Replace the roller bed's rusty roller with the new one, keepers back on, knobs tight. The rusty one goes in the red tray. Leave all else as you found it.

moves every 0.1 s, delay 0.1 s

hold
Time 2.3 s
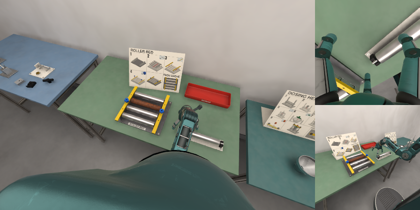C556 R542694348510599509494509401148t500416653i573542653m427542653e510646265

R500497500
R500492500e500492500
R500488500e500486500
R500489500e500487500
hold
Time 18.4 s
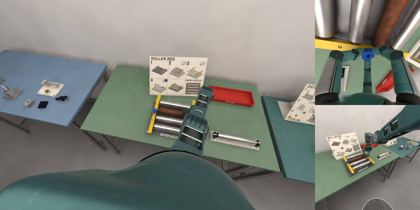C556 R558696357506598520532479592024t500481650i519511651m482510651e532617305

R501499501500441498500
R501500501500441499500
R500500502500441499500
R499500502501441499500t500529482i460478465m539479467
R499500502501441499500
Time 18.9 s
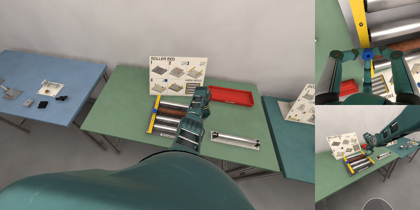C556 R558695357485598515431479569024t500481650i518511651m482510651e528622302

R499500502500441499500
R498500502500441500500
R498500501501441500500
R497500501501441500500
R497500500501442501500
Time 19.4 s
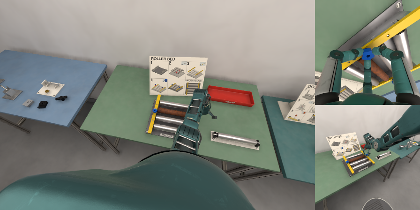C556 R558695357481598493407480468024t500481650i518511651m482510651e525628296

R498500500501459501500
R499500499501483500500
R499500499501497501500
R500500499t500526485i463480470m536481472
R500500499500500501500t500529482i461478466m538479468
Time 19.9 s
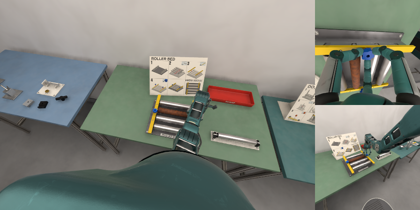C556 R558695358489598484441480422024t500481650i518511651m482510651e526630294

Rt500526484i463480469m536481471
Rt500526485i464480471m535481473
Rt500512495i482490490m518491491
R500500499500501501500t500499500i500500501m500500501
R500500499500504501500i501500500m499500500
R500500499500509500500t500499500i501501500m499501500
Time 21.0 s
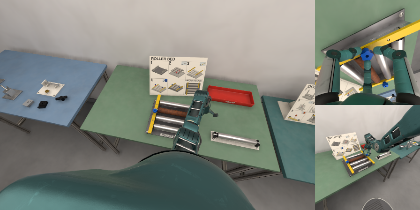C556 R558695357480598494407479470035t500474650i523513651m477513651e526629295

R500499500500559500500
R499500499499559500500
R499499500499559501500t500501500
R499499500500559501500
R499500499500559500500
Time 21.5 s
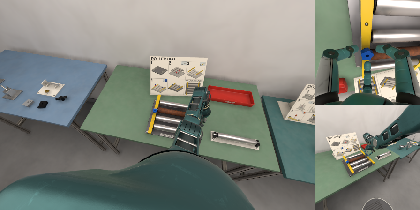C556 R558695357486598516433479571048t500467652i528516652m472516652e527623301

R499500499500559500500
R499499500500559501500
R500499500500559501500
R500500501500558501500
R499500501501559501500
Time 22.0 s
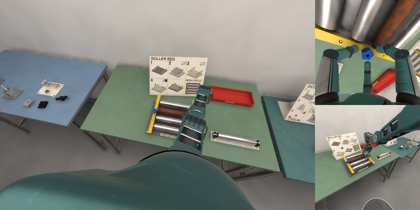C556 R558695357508598520535478591048t500467652i528516652m472516652e531618304

R500500501501559501500
R500500500500559501500
R500500501500559501500
R500500501500559500500
R501500501501559500500
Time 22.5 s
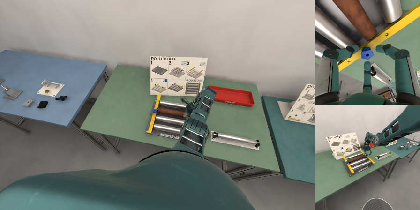C556 R558695357521598502597479509048t500468652i528516652m472516652e532621301

R501501500501559500500
R501501500501559501500
R501501501501559501500
R501502500500558500500
R500501501501541500500
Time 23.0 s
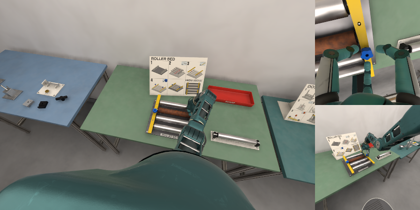C556 R558695357511598482550479416048t500468652i528516652m472516652e529627295

R499501501501517500500
hold
hold
Ri499500500m501499500
R500499500499498500500t500506500i495497500m506497500
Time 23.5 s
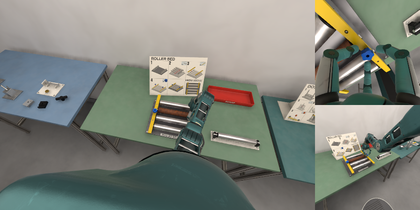C556 R558695358503598480516480403048t500468652i528516652m472516652e528629294

R500499500499494500500t500511500i490494500m510494500
R499500500500486500500t500511500i490494500m510494500
R499500499500468499500t500506500i496498500m504498500
R499500498499450500500t500508496i490494494m511494494
R499500498499442500500t500521488i474485482m526485482
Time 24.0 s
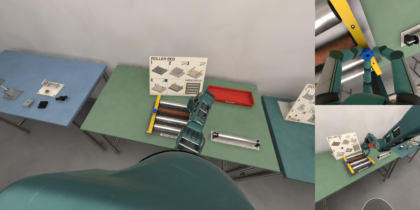C556 R558695357512598482549479416030t500476653i520512653m481511653e529628295

R500500498500441500500t500533479i461478467m538478468
R500499499500441501500t500534478i461477466m537478467
R500498499500442500500t500533479m536479468
R500498499499441500500m536479469
R500498499499441500500
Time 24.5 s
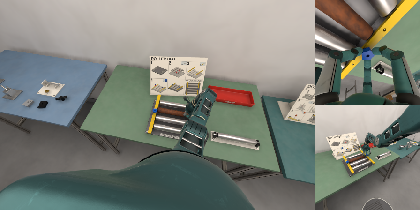C556 R558696357521598502597479507024t500478651i519511651m484509650e532622300

R500498499499441500500t500532480i461477466
R500498499500441499500
R500498499500441499500
R500498499500442499500
R500498499499441499500
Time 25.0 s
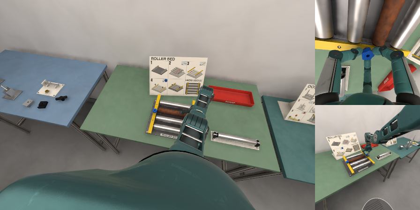C556 R558696357508598520536479591024t500479651i519511651m484509650e532617304

R500498499499441499500
R500498499500441499500
R500498499500441500500
R500499499500441500500
R500499500501441499500
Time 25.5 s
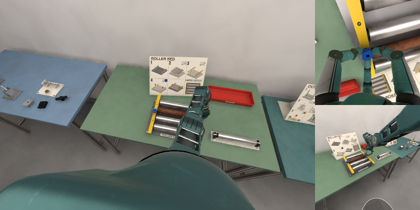C556 R558695357485598514434479572024t500478651i518511651m484509650e528620303

R500498499501441499500i462476466
R500498499501441500500i462476466
R500499500501441500500i462476466
R500499500501441500500i462476466
R500498499501441501500i462476466
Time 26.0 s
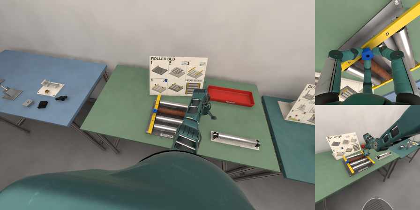C556 R558695357480598493406479473024t500478651i518511651m484509650e526627297

R500499500501445501500i462476466
R501499500502466500500i462476467m536479470
R501498499502487500500i462476466
Ri462476466
Ri462476466
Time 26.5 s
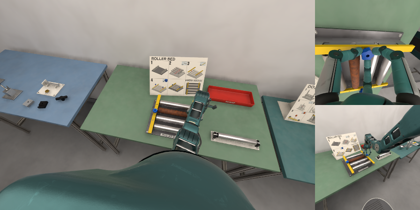C556 R558695357489598483442480421024t500478651i518510651m484509650e526629294

Rt500525486i470480477m529483479
Rt500509496i488492494m511494495
R502499499500502501500t500499500i500500501m500500501
R502499500500506501500t500499500i501501500m499500500
R502499500501514500500t500499500i502501500m499500500
R501499499501532500500t500499499i502501499m500500498
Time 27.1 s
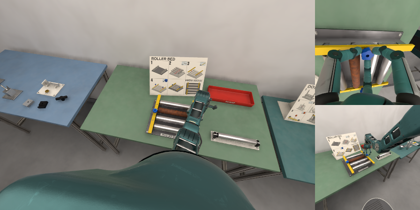C556 R558695357487598483439479424029t500476651i519511652m481511652e526629294

R500499499501550501500t500494500i506503500m495503499
R500499500500558500500t500491501i507504501m492504500
R500499500500559500500m491505500
R500499500500558500500t500497501i504502501m495503501
R499499499500559500500
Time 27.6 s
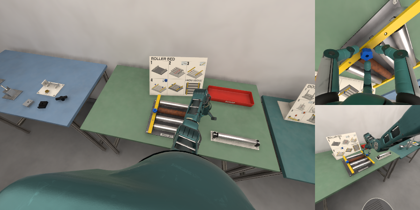C556 R558695357479598500402479498045t500468652i526515652m474515652e526627297

R499499499500559500500
R499500499500559500500
R499500500500559500500
R499500500500559500500
R499499500500559501500
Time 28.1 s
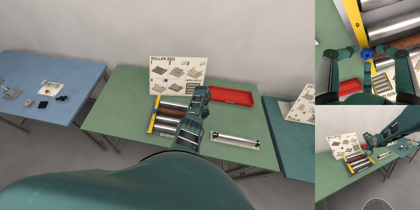C556 R558695357491598519455479587048t500468652i527516653m471517652e528621303

R500499500500559501500
R500500500500559500500
R499500500500559500500
R499500500501559501500
R500500500501559501500
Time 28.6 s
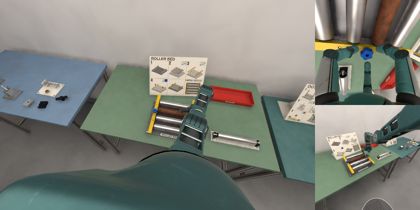C556 R558694357514598516559479578048t500468652i527516653m471517652e532617305

R500500501500559500500
R500500501500559500500
R501500501501560500500
R501500501501559500500
R501501501501559500500
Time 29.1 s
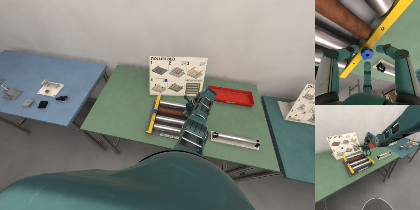C556 R558694358521598495596478480048t500468652i527516653m471517652e531622300

R501501500501559500500
R501501500501559500500
R501502500501554500500
R500501501501534500500
hold
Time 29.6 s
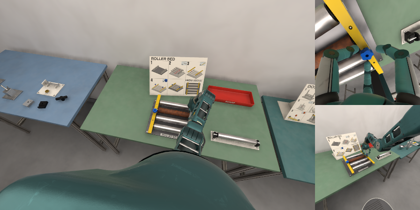C556 R558695357506598480526479406048t500468652i527516653m471517652e529628295

hold
R500501500500500500500
hold
hold
R499499499t500502500i497498500m502499500
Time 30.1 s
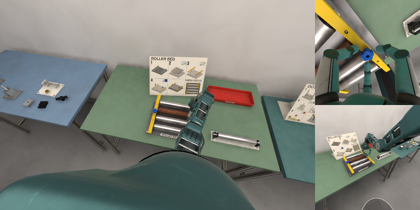C556 R558695358503598480516479403048t500468652i527516653m471517652e528628294

R499499499500498500500t500508500i493496500m507496500
R500500500500493500500t500511500i489494500m510494500
R500500500500486500500t500511500i490494500m510494500
R499500499499468500500t500505500i495497500m509495500
R499500499499450500500t500501500i498499499m501500500
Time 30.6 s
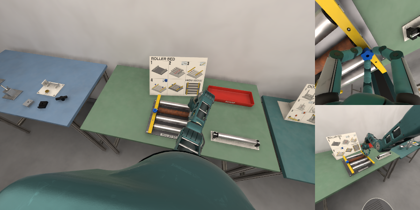C556 R558695358507598481532479408029t500477653i519511653m480512653e528628294

R499500498500442500500t500515493i481489489m516491491
R499500498500441500500t500527485i467481476m531482478
R499500498499442500500t500534479i461477467m538478469
R500500498499442500500t500534478i460477465m539478467
R500499498499441500500t500534478i459476463m540477465
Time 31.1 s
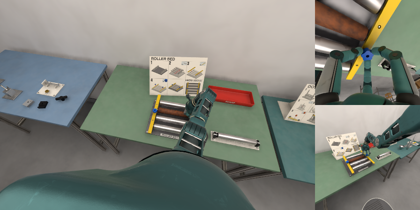C556 R558695357521598497597478486025t500479652i517510652m482511652e531623298

R501499497499441500500t500534478
R501499498499441500500m540477464
R501499498499441500500
R502499498500441500500
R502499499500442499500
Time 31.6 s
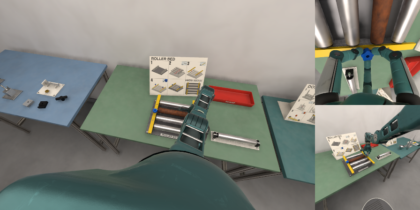C556 R558695357511598518555479581025t500479651i517510652m482511652e532617304

R502499499500442499500
R502499500500441499500
R502499500500441499500
R502499501500441499500
R501499501500441499500
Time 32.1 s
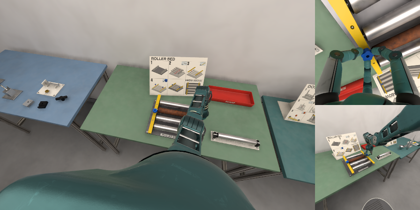C556 R558695357489598518452479585025t500479651i517510652m482511652e529620303

R501499501500441499500
R501499501500441500500
R500499501501441500500
R500499501501441500500
R500499501501441500500
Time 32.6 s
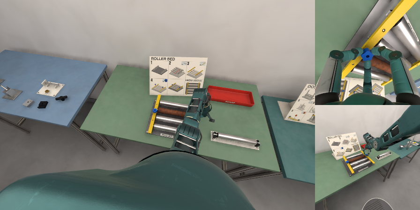C556 R558695357479598498402479494025t500479651i517510652m481511652e526626298

R499499501500441500500
R498499501500446500500
R499499501501466500500
hold
R500499500500498501500
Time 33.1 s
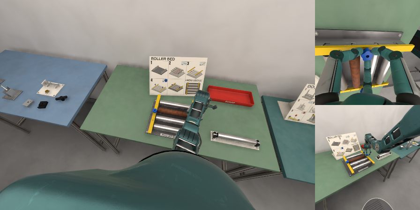C556 R558695358488598483441480422025t500479651i517510652m482511652e525629294

hold
hold
R499499500500501500500t500527485i467481475m533481475
R500499500500502500500t500510496i487493494m513493494
R500499500500505500500t500499500i500500501m500500501
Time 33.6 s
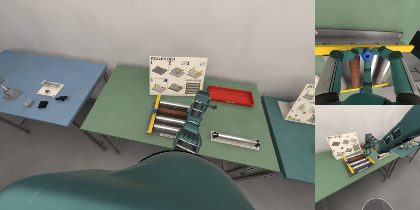C556 R558695358488598484441480422025t500479651i517510652m481511652e526630294

R500500500500512500500t500499500i501500500m499500500
R500500499500531501500t500499499i501501499m499501499
R501499498500550501500t500499499i501501499m499501499
R501499498499558500500t500495499i505503499m495503499
R500499498499559500500t500490500i510506499m492504500
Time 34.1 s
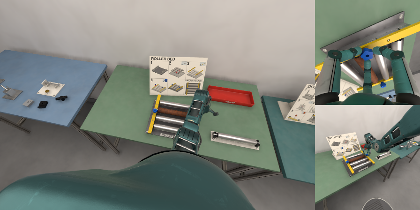C556 R558694357480598493408479466031t500475651i520512652m479512652e525629295

R500498499500559500500t500490501i508505500
R500499499500559500500t500496501
R499500499500559500500
R499500499499559500500
R499500500499559500500
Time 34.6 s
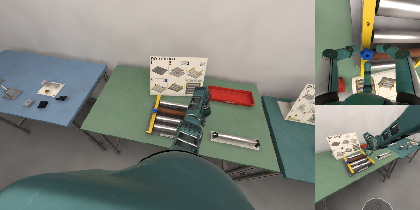C556 R558694357485598515429479568049t500467652i528516652m472516652e527624300

R499500500500559500500
R499500500500559500500
R499499500500559500500
R499499500500559500500
R500500500500559501500
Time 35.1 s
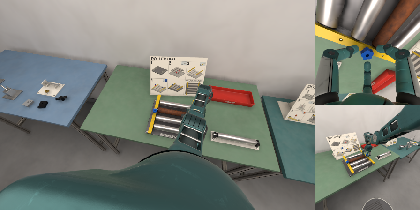C556 R558694357507598520530479593049t500467652i528516652m472516652e531618305

R500500500501559501500
R500500501501559500500
R500500501500559500500
R500500501500559501500
R500500501501559500500
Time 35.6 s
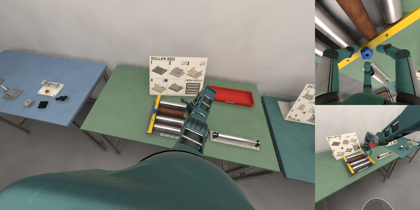C556 R558694358521598502597478513049t500467652i528516652m472516652e532620302

R501500501501559500500
R501501500501559500500
R501502500501559500500
R501502501500559500500
R501501501500555500500
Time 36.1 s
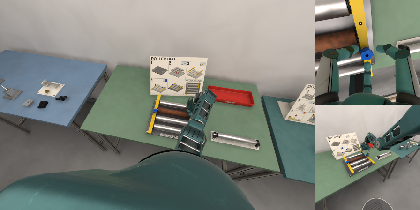C556 R558695357512598482554479419049t500467652i528516652m472516652e530626296

R500501501501534500500
R499501500
hold
hold
Rt500502500i498499500m501499500
R500500500500499499500t500508500i493496500m506496500
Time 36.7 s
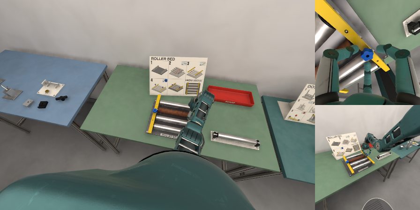C556 R558695358503598480517479404049t500468652i528516652m472516652e528628294

R500500500500494499500t500511500i490494500m509495500
R499500500500486500500t500511500i490494500m510494500
R499499499499468500500t500504500i494497500
R499500498499450500500t500508496i489493494m511494495
R499500498499442501500t500523487i473484481m526485482
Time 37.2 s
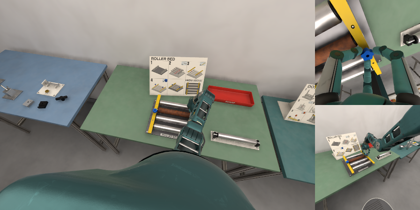C556 R558695358512598482549478416029t500477653i520511653m480511653e529628295

R499500498499441501500t500534478i461478466m538478467
R500499498500441500500t500533478i461478466m537478467
R500498497500441500500
R501498498499441500500t500531480m537479468
R502498498499442500500
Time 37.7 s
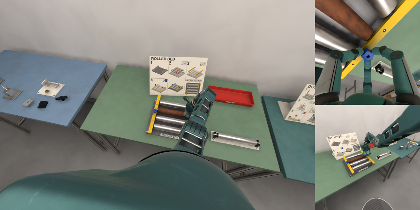C556 R558695357522598502597478508025t500480650i518511651m482510651e532622299

R502498498499441500500t500530481
R502498499499441500500
R502498499499442499500
R502498499500441499500
R502498500500441500500
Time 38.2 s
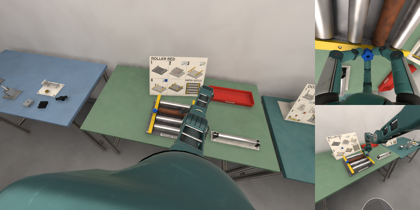C556 R558695357508598519536479591025t500480650i518510651m482510651e532617305

R502498500500442499500
R502498501500441499500
R501498501500440499500
R501498501500441499500
R501499501500442499500
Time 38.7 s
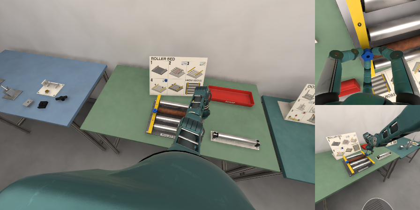C556 R558695357486598515434479572025t500480650i518510651m482510651e528621302

R500499502500441499500
R499498501500441500500
R499499501500441500500
R499499501500441500500
R498499501501442500500
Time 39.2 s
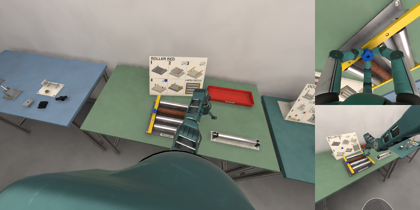C556 R558695357480598493406479472025t500480650i518510651m482510651e525627297

R498499500501445500500
R499499500500466500500
R499499500500488500500
Rt500528483i464479469m535480471
R500499499t500523488i469482477m529483479
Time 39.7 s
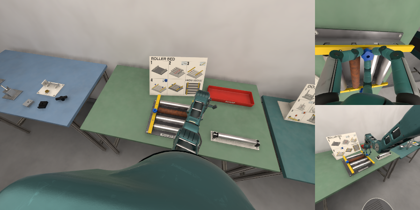C556 R558695358489598483441480422025t500480650i518510651m482510651e526629294

Rt500517492i476486485m523487486
Rt500506497i491495496m509495496
R500499499500502500500t500500499i500500501m501500500
R500499499500506500500t500499499i501500500m499500500
R501499499500512500500i501501500m499501500
R500499499500531501500t500499499i502501499m499501499
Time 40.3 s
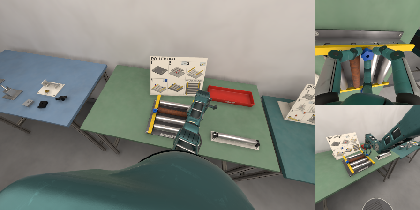C556 R558695358488598484438480424029t500477651i520511652m480512652e526629294

R500499498500549501500t500495501i506503500m495503500
R501499498500558500500t500491501i507504500m493504500
R500499498500559500500t500491502m494504501
R500498499500559500500t500495502i504502501
R500499499499559500500t500499501
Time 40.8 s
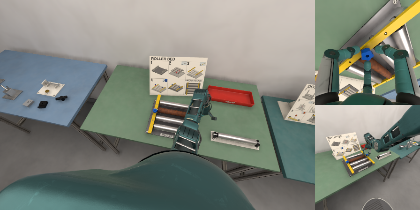C556 R558694357479598500402479498044t500469651i526515652m474515652e526627297

R499500500499559500500
R499500500500559500500
R499500500500559500500
R499500499500559500500
R499499499500559500500
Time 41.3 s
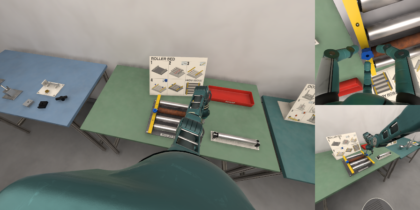C556 R558694357491598519456479587047t500468653i528516653m473516652e528621303

R499499500500559500500
R499500501500559501500
R500500501500559501500
R500500500500559500500
R500500500501559500500
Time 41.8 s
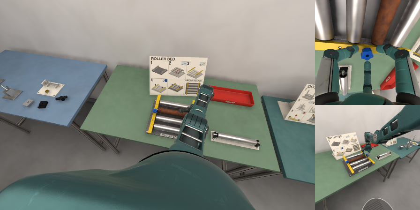C556 R558694357513598516559479578047t500468653i528516653m473516652e532617305

R500500501501559500500
R500499501501559500500
R500500501501559501500
R501500501501559501500
R501501501500559500500
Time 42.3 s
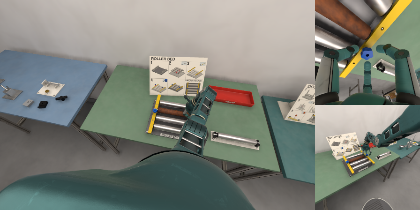C556 R558694358521598496596479480047t500468653i528516653m473516652e532623300

R501502500500559500500
R501502500501559499500
R501502500501555499500
R500501501501533500500
R499500501501511500500
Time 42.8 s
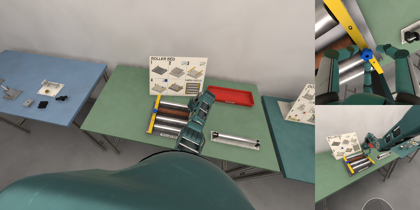C556 R558695357506598479526479406047t500468653i528516653m473516652e528628295

hold
hold
Rt500503500i497498500m502499500
R500499499499498500500t500509500i492496500m507496500
R500499499499494500500t500512500i489494500m510494500
